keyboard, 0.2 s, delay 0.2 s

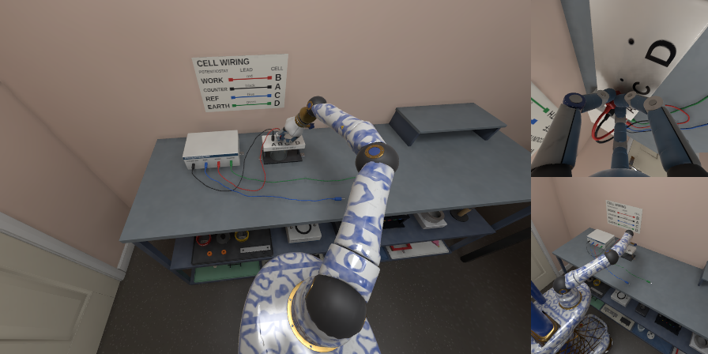R 78 597 739, -44 84 32, -23 24 -94, 3, tips 0 -15 145, 0 0 139, -11 8 146. Base. Camera 726, 0 77 64, 100 0 0

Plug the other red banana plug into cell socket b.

> d4 r1 s3 z7 thumb 0 -2 0 index 2 1 1 middle -2 2 0
